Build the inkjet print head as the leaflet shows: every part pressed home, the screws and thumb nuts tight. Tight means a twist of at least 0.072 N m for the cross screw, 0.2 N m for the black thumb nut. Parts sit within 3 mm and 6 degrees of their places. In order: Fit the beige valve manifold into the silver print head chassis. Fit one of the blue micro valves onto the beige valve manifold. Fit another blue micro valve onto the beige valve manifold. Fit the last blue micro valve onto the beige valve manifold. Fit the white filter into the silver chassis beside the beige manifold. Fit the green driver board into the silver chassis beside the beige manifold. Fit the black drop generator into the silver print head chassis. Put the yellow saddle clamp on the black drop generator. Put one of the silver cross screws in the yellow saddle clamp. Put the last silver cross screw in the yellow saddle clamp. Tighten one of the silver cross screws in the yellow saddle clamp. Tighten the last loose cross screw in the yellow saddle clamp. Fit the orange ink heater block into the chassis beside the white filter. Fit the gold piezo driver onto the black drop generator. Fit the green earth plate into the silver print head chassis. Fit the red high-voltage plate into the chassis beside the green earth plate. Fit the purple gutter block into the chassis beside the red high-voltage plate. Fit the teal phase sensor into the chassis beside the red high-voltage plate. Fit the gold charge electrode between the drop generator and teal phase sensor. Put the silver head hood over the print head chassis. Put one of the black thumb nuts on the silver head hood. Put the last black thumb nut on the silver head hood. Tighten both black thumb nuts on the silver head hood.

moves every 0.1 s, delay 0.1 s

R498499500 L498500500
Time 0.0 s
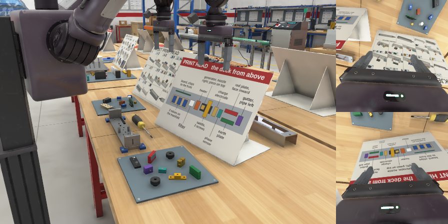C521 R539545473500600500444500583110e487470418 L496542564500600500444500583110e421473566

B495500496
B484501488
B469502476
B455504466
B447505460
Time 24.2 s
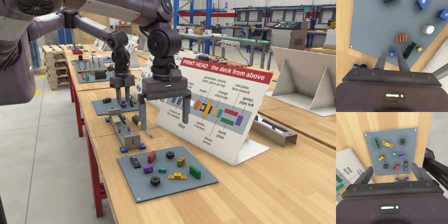C521 R500575419500600500407500462110e445490370 L448604558500600500574500567034e384506583

L499509500
L498505501
L498502500
hold
hold
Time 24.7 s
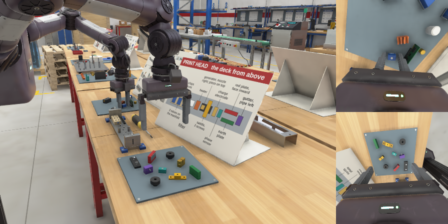C521 R500575419500600500407500462110e445490370 L448609558500600500574500567034e386507583

L499499500500499500466
hold
hold
hold
hold
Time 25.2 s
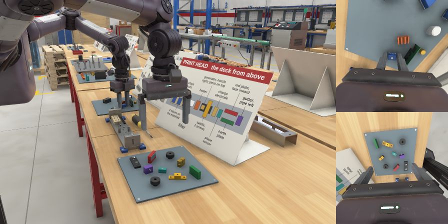C521 R500575419500600500407500462110e445490370 L448608558500600500574500568021e386507583

hold
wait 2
L498493499
L498486496500501500500
L498478488500504500500
L497473477500507500500
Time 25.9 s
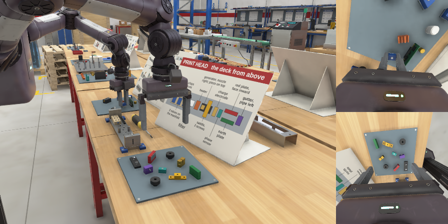C521 R500575419500600500407500462110e445490370 L448606557500600500574500567020e385506583

L496473464500509500500
L496475455500510500500e515484486
L496479450500511500500
L496485447500512500500
L496495448500512501500
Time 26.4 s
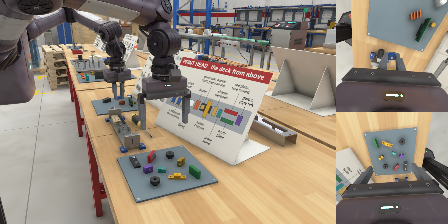C521 R500575419500600500407500462110e445490370 L446592537500600501584500554020e390498578

L496504453499511501500
L496513468499508500500e520504484
L496519483499505499500e513506490
L497517494
L498512499500501500500
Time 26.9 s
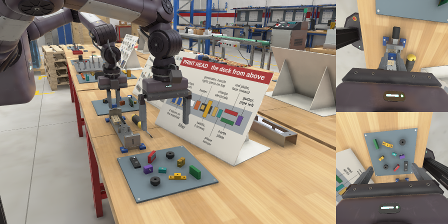C521 R500576419500600500407500462110e445490370 L445596516499600501592500538020e401499569

L499507501
L499504500
hold
L499500500
hold
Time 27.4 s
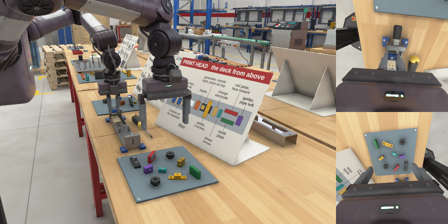C521 R500575419500600500407500462110e445490370 L445600516499600501593500537020e403501568

hold
hold
hold
L499499501
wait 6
L498502501
L498504501
L499504501
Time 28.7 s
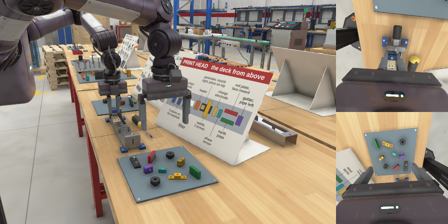C521 R500575419500600500407500462110e445490370 L445601516499600501593501537020e403501568

L499503500
L499503500
L499503500
L498504501
L498504501
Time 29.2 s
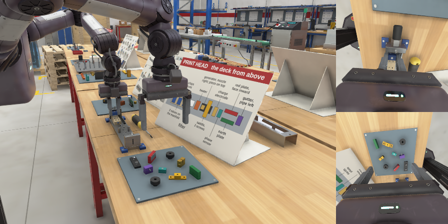C521 R500575419500600500407500462110e445490370 L445603516499600501593500537020e404502568

L498504501
L498504501
L498502501
L498501501
L498500501
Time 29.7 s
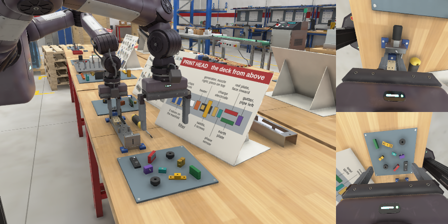C521 R500575419500600500407500462110e445490370 L445603516500600500593500537020e404503568

hold
hold
L498500501500500500515
L498500501500500500507
hold
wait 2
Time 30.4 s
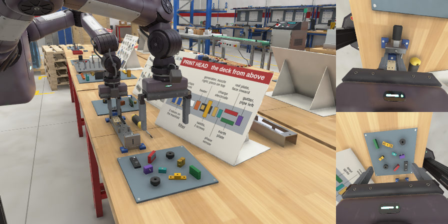C521 R500575419500600500407500462110e445490370 L445603516500600500593500537023e404503568

hold
hold
hold
L499492500
L499485501
L499478505
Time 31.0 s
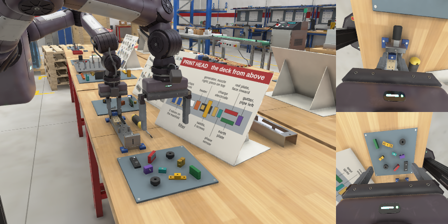C521 R500575419500600500407500462110e445490370 L445601516499600500593500537027e403502568

L498475511500502500506
L495478528500505500500
L493483545500506500500e469490521
L492491557500507500500e464494524
L491497561500508500500e465500522
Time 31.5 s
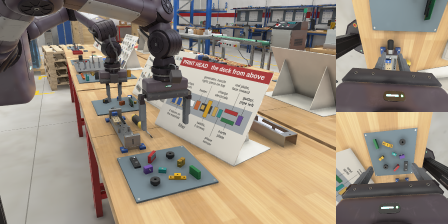C521 R500575419500600500407500462110e445491370 L444591531500600500595500531033e393497575

L493501562500507500500e468504519
L494503562500507500500e472505515
L494507562501507500500
L493509562501507500500
L492511560500507500500
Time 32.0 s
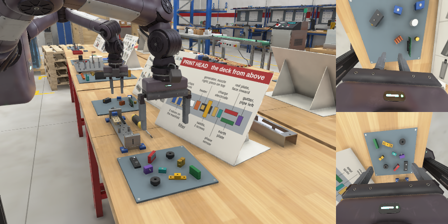C521 R500575419500600500407500462110e445491370 L440593565499600500599501517033e375499585

L492512555500507499500
L493513544501506499500
L494514532501505500500
L496512518501503500500e502510502
L498509507
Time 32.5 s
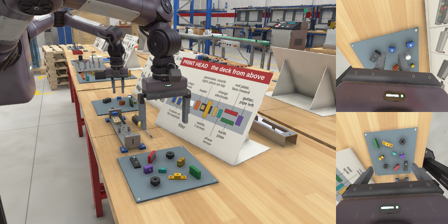C521 R500575419500600500407500462110e445491370 L437600589500600500600500506033e368504589

L499505502
L499503501
hold
L499500499500501500500
hold
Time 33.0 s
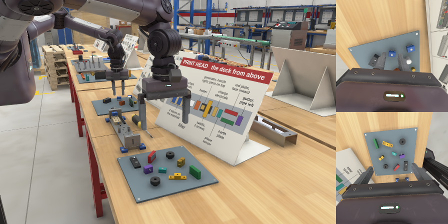C521 R500575419500600500407500462110e445491370 L437603591500600500600500506033e367506590

L499499500500500500500
L499499500
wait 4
L499499498
hold
hold
hold
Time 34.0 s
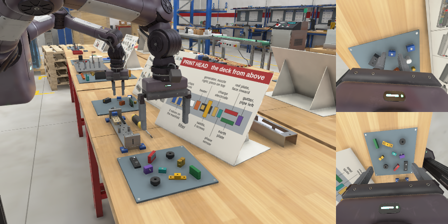C521 R500575419500600500407500462110e445491370 L437603590500600500600500505033e367506590

L499503499
L499507499
L499511500e503512502
L499513500e503512502
L498510500
L499504499
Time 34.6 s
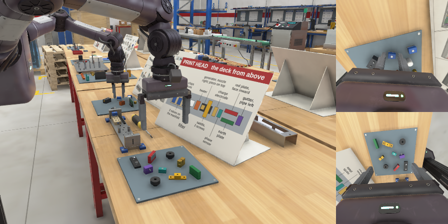C521 R500575419500600500407500462110e445490370 L437607590500600500600500505033e368510590

L499501499
hold
L499499499500500500466
hold
hold
hold
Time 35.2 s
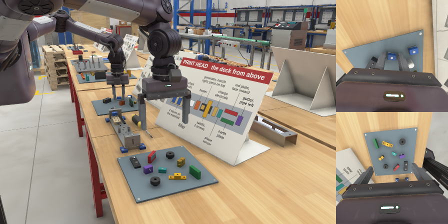C521 R500575419500600500407500462110e445490370 L437609590500600500600500505033e369510590

hold
hold
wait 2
L499493499
L499486496
L501480484500498500500
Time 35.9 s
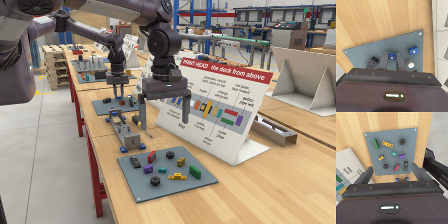C521 R500575419500600500407500462110e445490370 L437608590500600500600500505021e368510590

L503476471500496500500
L505477457500495500500
L507479448500494500500e517489493
L508483444500494500500e524489490
L508486444500494500500e527489488
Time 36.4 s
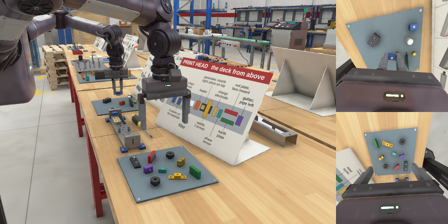C521 R500575419500600500407500462110e445490370 L440596572500600501599500513021e371506589

L507488444499494500500e529484484
L507489444499495500500e531484481
L507491443499495500500e533489479
L508493442499494500500e535486473
L508496443500494500500e536488470
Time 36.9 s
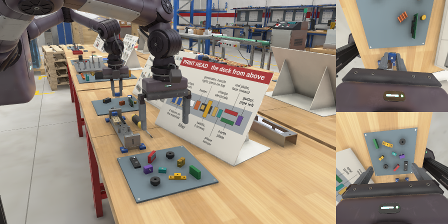C521 R500575419500600500407500462110e445490370 L444590541500600501597500523021e386498580

L508501444500494500500e536496470
L506507446499494500500e535504471
L505511451499494500500
L504516463499495500500
L503518476499497499500
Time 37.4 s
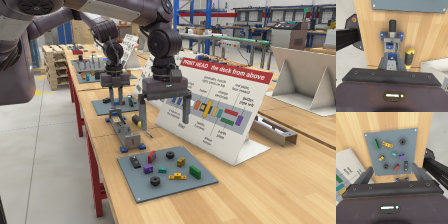C521 R500575419500600500407500462110e445490370 L449592511499600501594501534021e405496564

L501515488500498499500
L499511497
L499506500
L499503500
hold
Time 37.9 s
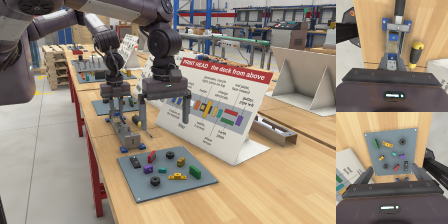C521 R500575419500600500407500462110e445490370 L450600504500600501593500538021e410501559

L499500500
hold
hold
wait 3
L498499502
hold
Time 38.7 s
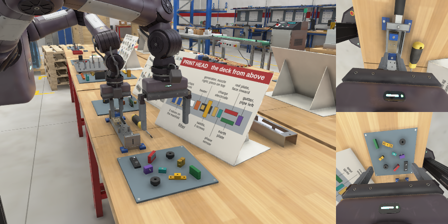C521 R500575419500600500407500462110e445490370 L450600504500600500593500538021e411501559

hold
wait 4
L498502500
L498504500
L499504500
L499503501
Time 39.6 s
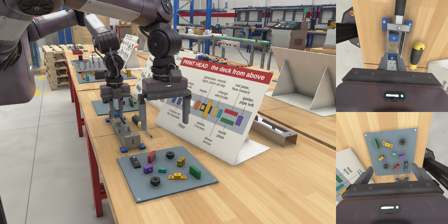C521 R500575419500600500407500462110e445490370 L450601504500600500593500538021e411502559

L498503501
L498504501
L498504500
L498504500
L499504501
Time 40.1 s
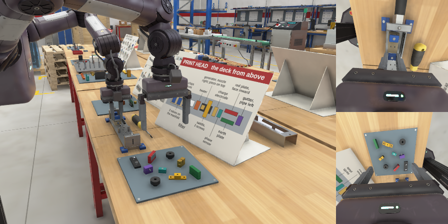C521 R500575419500600500407500462110e445490370 L450603504500600500593500538021e411503559

L498504501
L498502501
L499501501
hold
hold
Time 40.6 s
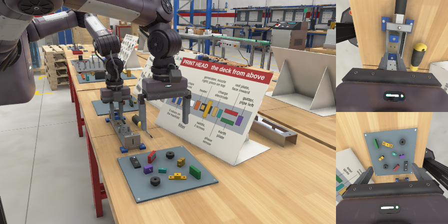C521 R500575419500600500407500462110e445490370 L450604504500600500593500538021e411504559

L498501501500500500514
L498501501500500500507
hold
L499500501
hold
hold
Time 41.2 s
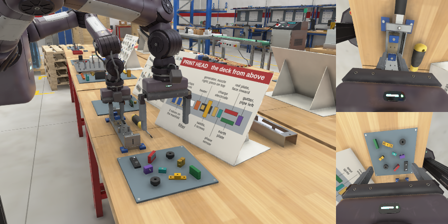C521 R500575419500600500407500462110e445490370 L450604504500600500593500538028e411504559

hold
hold
L499492501
L499485502e496490501
L498479507e492486504
L498476516500500500505
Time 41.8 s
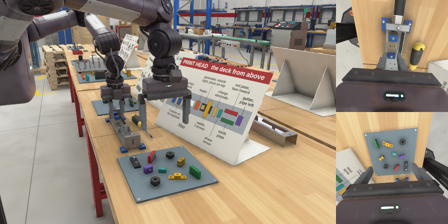C521 R500575419500600500407500462110e445490370 L450601504500600500593500538028e410502559

L499479534500499500500
L499485551
L499491560500499500500e470495528
L499494563500499500500e470497525
L499497563500499500500e472500522
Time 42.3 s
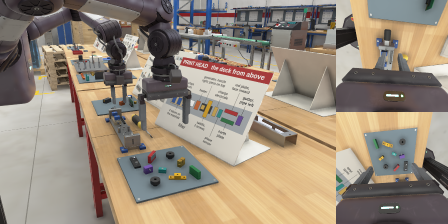C521 R500575419500600500407500462110e445490370 L450591525500600500592500539033e398496571

L498500562500499500500e475503519
L498502562501499500500e478504515
L498504563501498500500e481504512
L498506563
L498507563
